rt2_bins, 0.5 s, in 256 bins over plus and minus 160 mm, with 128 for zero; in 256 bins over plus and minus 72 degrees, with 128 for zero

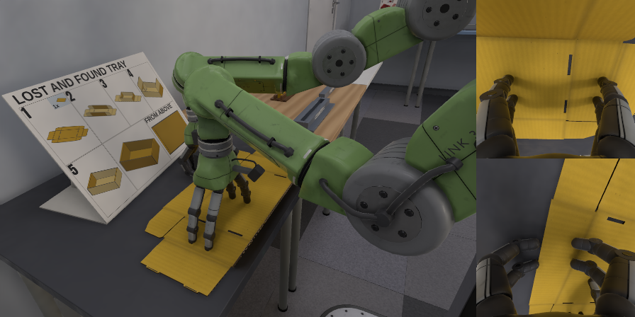R 519 -48 763, -14 4 -99, -96 -25 13, 44, tips 19 -30 130, 18 30 130, -18 30 131, -18 -34 131. L 409 91 775, 1 0 -100, 3 100 0, 126, tips 19 74 147, 18 -74 147, -18 -74 147, -18 74 147. Base. Camera 146 481 1169, 43 -76 -49, -88 -46 -5

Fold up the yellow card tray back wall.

0 128 127 130 136 130 129 166 128 128 128 128 128 128 128 128 128 128 131 127 128 128 128 128 128 128 17 128 129 127 128 128 128 128 127 128 128 129 127 128 128 128
